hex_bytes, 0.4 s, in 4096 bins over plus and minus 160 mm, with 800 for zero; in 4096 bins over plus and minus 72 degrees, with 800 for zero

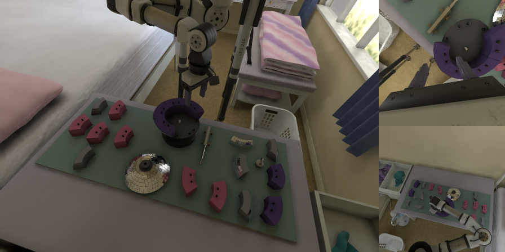R 52 439 509, 0 100 0, -72 1 -70, 68. Base. Camera 604, 5 76 64, 100 -7 0

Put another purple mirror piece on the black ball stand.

B427D57EC7F67F893E583800800800
